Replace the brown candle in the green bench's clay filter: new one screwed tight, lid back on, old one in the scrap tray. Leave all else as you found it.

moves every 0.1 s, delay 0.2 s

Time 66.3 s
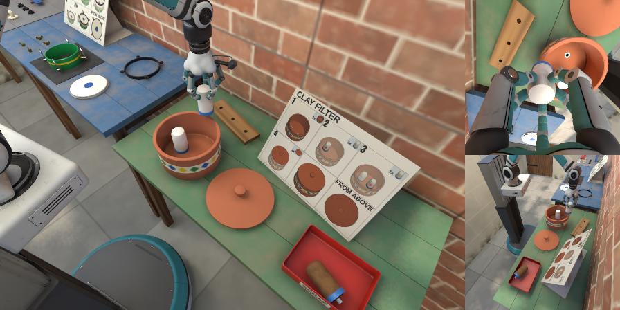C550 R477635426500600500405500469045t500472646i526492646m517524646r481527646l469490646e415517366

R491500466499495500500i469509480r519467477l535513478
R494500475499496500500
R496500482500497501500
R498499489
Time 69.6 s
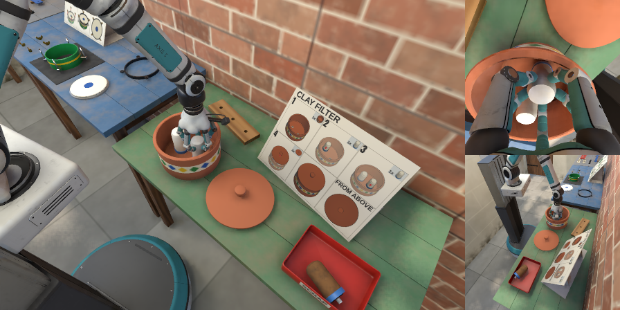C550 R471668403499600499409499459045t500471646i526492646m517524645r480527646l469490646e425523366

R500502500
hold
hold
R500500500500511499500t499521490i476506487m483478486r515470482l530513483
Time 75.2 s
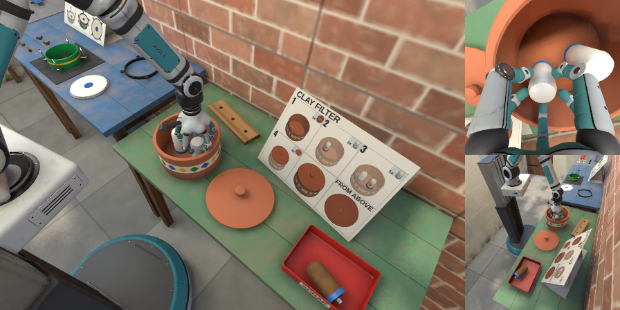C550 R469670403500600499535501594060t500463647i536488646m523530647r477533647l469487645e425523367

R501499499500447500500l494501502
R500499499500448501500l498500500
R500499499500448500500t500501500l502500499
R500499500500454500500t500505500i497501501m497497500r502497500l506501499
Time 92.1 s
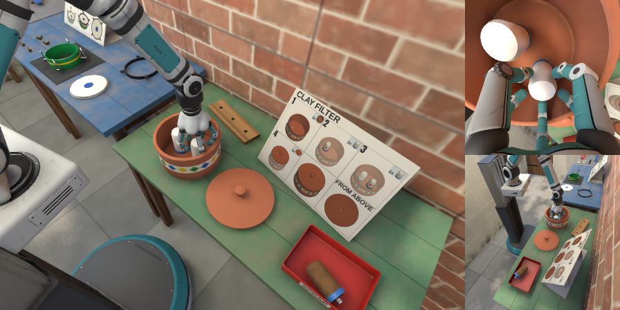C550 R470670403500600500587499451060t500462646i536488646m523531647r478531647l464488647e425523367

R500500499501448500500
R500500499500449500500r499504501
R501499499500449501500r499505501
R500499499500449501500r499503501
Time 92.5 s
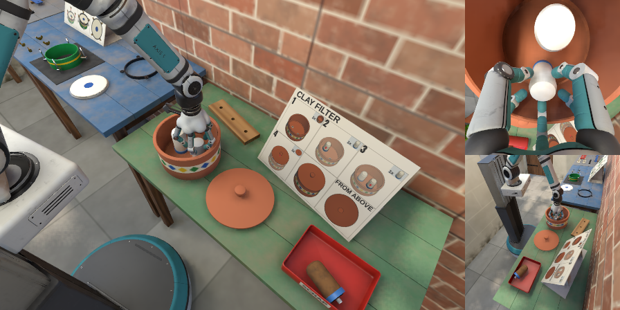C550 R469670403500600500597500526058t500462646i536488646m522531647r479528646l464488647e424523367

R500499499500449500500r499500500
R500499499500448500500r500499499
R501499499500448500500
R501499500501449500500r500499500l496500501
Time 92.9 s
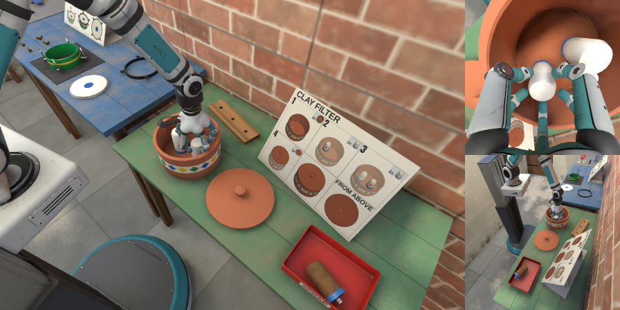C550 R469670403500600500551500586060t500462646i536488646m522530647r478532647l468488646e424523367

R501499500501449500500l495500501
R501500499500449501500l496500501
R500500499500449500500l499500500
R500499500500448500500l501500500
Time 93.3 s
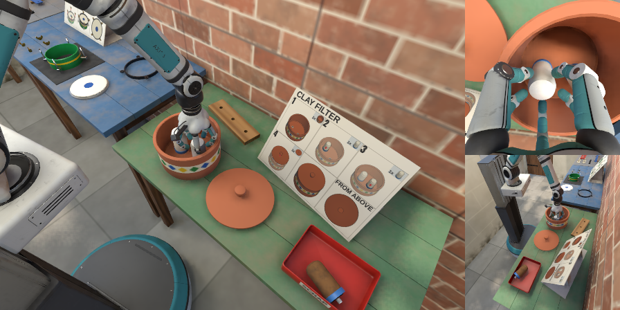C550 R470670403500600500476500597060t500462646i536489646m522530647r478531647l464489647e424523367

R500499499500448500500
R500499499500450500500t500501500i499500500m499499500r501499500l502500500
R499499499500458500500t500504500i496501500m497496500r503496500l505501500
R499499499500469500500t500504500m497496500r503496500l505502500
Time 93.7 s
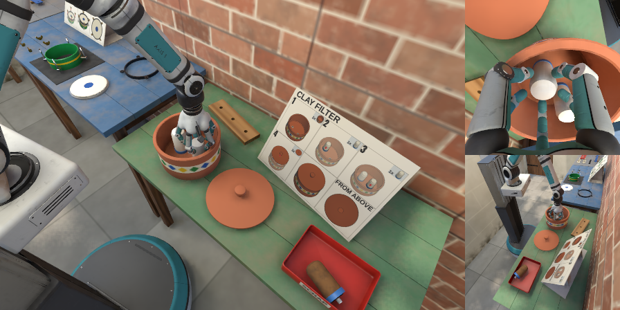C550 R470670403500600500415500552059t500462646i536488646m522530647r477530647l464489647e425523367

R500499499500483500500t500504500i496501500m497496500r503496500l505502500
R500499499500494500500t500504500i496501500m496495500r503496500l505502500
Rt500504500i496501500m499499500r503496500l505502500
Rt500504500i496502500r501500499l503501499
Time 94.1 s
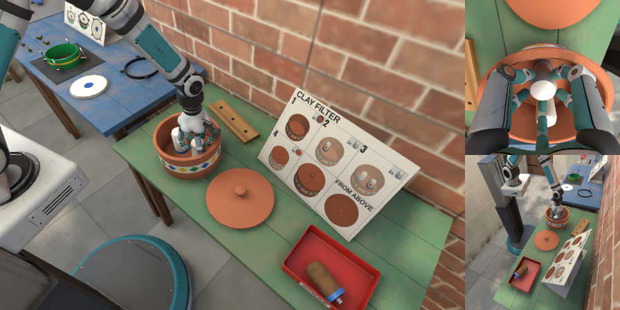C550 R470670403500600499400500507051t500467646i532489646m520527647r480527647l469490647e425523367

R500500499500502500500t500501499i497501499m497495498r503497498l504501498
R500500499500511500500t500505498i492503497m493489496r506491496l510503496
R499499499500522500500t500509496i487504494m489485493r510486494l515504494
R500499499501535500500t500510496i485505493m488485492r510486493l516505493
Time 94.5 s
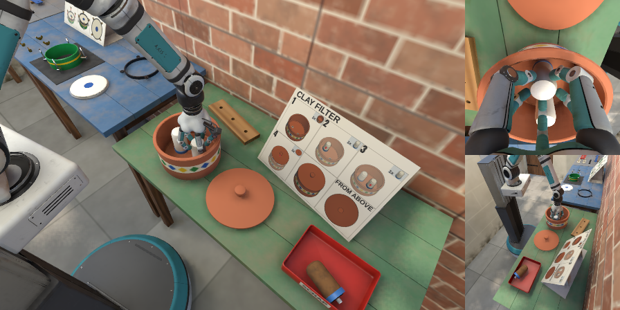C550 R470670403500600499400500507048t500469647i530490647m519527647r481526647l471491647e425523367

R500500499500546499500
R500500498500551499500i486506494
R499500498500552500500
R500499498500552500500m489487493
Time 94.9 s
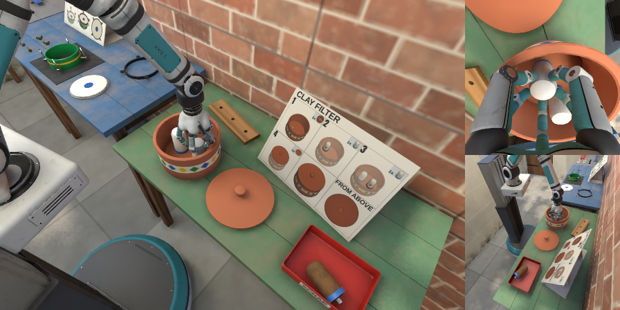C550 R470670403500600500416500554045t500470646i529490646m518525647r482524646l472491647e425523367

R500499498500551500500
R499499498500551500500
R499499498500552500500
R499499498500552500500
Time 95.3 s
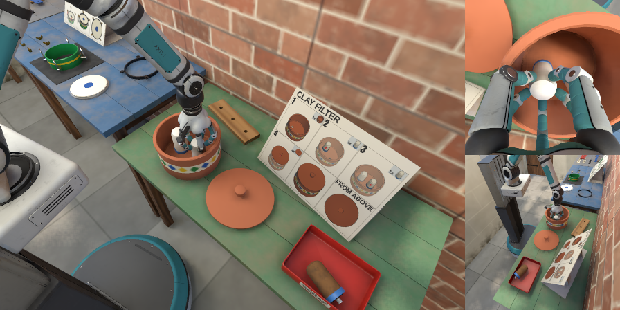C550 R470670403500600500478500598045t500470646i529490646m518525647r482524646l472491647e425523367

R499499498500551500500
R499499498500551500500
R499499499500552500500
R499500499500552500500
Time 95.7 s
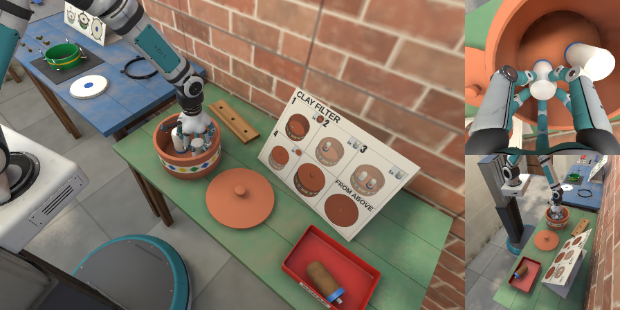C550 R470670403500600500553500585045t500470646i529490646m518525647r482524646l472491647e425523367

R499500498500552500500
R499500498500551500500
R499500499500551500500
R499500499500552500500
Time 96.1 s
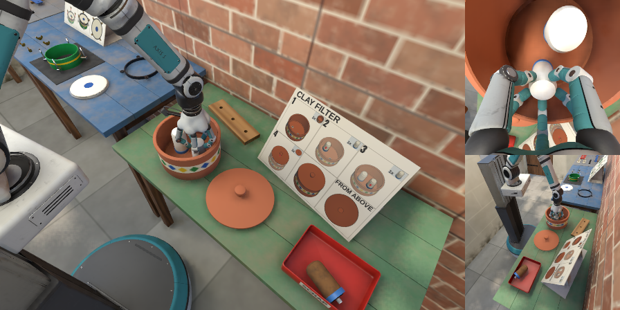C550 R470670403500600500597500522045t500470646i529490646m518525647r482524646l472491647e425523367

R499499499500552500500
R499499499500551500500
R499500499500551500500
R499499499500550500500
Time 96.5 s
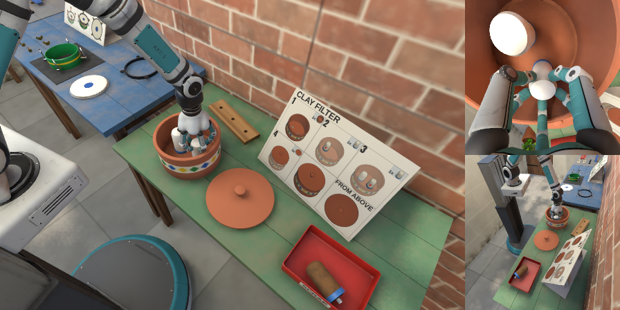C550 R470670403500600500585500447045t500470646i529490646m518525647r482524646l472491647e424523367

R499499499500547500500i487506494r508487494
R499499499500544500500
R499499499500543500500
R499499499500541500500
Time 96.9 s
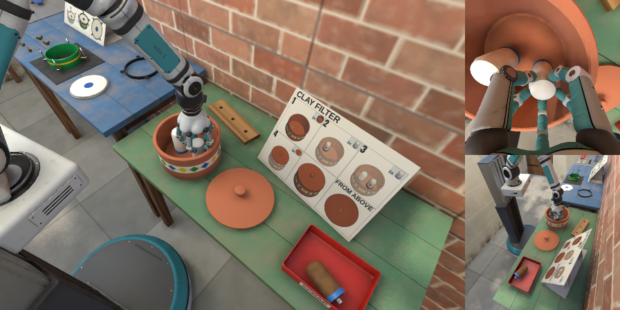C550 R470670403500600500527500404044t500470646i529490646m519525647r482524646l472491647e424523367

R500499499500538500500t500510496i487509493m486489493r506487494l515503493
R500499499500536500500
R500499499500533500500i488513494m482492493r503485495l517497494
R499500499500521500500i490514495m482493493r501484495l517495494
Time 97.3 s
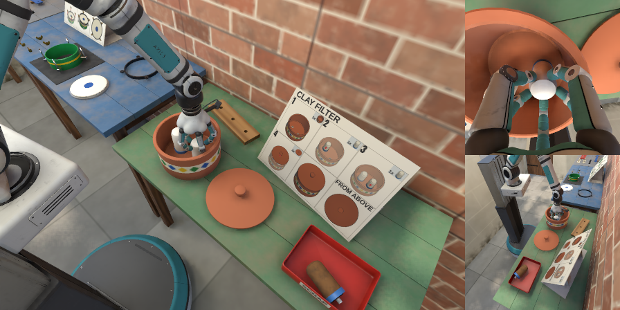C550 R470670403500600500467500405044t500470646i528486646m522522647r485526646l471495646e424523367

R499501499500509500500i492515495m481495493l517492494
Ri493516495m481496494r498482494l518490494
hold
Rt500508497i493511496m486495495r500486495l515494495
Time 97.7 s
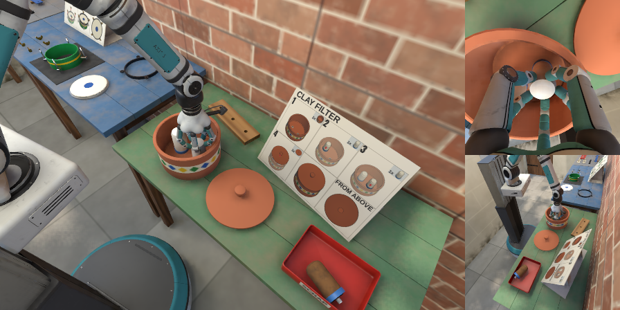C550 R470669403500600500441500419042t500471646i525486645m521520646r487526646l471497646e424523367

Rt500503499i497504499m495498499r500495499l506498499
Rt500499500i501500500m500501500r500501500l499500500
Rm500501500
Rt500499500i501501500r499500500l499499500
Rt500499500i501501500m499501500r498500500
Rt500497500i503500500m500503500r497502500l498498500
